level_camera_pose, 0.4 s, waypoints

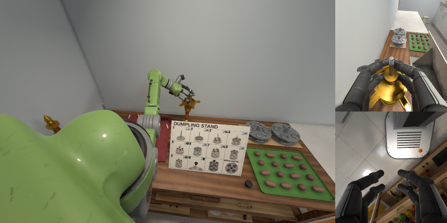R 237 850 -116, 0 100 0, -64 0 77, 29, tips 18 -23 147, 18 23 146, -18 23 146, -18 -23 147. L 146 483 680, 84 54 4, 4 0 -100, 0, tips 19 3 146, 18 -7 146, -18 -15 146, -18 15 146. Base. Head 50 42. Camera 1592, 0 67 74, 100 0 0
R559713221500600500436500577029t500500500i500500500m500500500r500500500 L536621420584554504504500400000t500500500i500500500m500500500r500500500 B500500500 E500500

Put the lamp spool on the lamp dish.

L536621420584554504504500400039t500526501i500477501m500483501r500516501
